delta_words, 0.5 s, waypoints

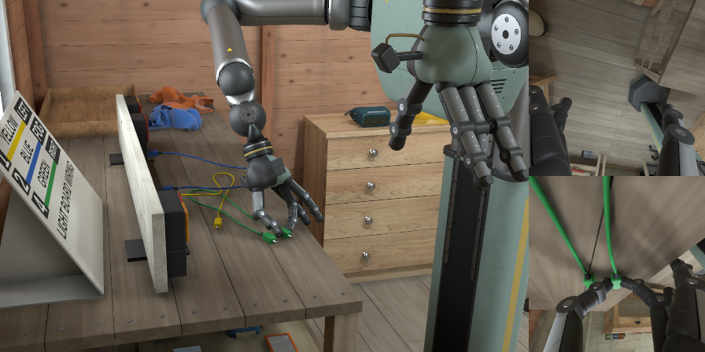R 42 524 1160, 32 87 -39, 78 0 63, 7, tips 0 -14 143, 23 82 144, 0 11 145, -23 78 145. L 197 216 681, 0 100 0, -40 0 92, 126, tips 0 76 145, 23 -101 130, 0 -74 147, -23 -101 130. Base. Camera 541, 0 34 94, 100 -1 0

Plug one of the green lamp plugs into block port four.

R right 1 up 29 away 6 cw 2 close 7t500519490i500498501m500469482r500500500 L right 0t500500500i500498498r500498498 B500500500
